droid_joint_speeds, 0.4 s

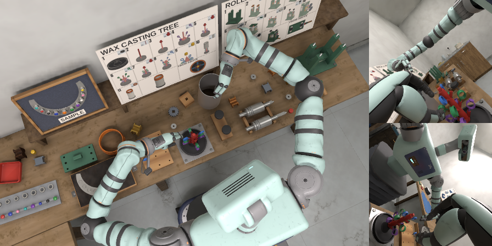R joints 96 56 -73 69 -60 117 32, 500 -123 234, -14 48 -87, -75 52 41, 18, tips 13 19 104, 13 61 106, 5 37 62. L joints 41 56 -23 123 122 -60 -13, 407 73 155, -2 -54 -84, -15 84 -53, 17, tips 13 -18 105, 13 -60 106, 5 -36 62. Torso joints 197. Base. Camera 139 158 1337, 26 -11 -96, -40 -92 0

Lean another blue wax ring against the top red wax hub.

[0.00, 0.00, 0.00, 0.00, 0.00, 0.00, 0.00, 0.78, 0.000, 0.000, 0.000, 0.000, 0.000, 0.000, 0.000, 0.000, 0.000, 0.01, 0.55, 0.02, -0.19, 0.49, -0.70, -0.23, 0.78, 0.000, 0.000, 0.000, 0.000, 0.000, 0.000, 0.000, 0.000, 0.000, 0.000, 0.000, 0.000, 0.000]
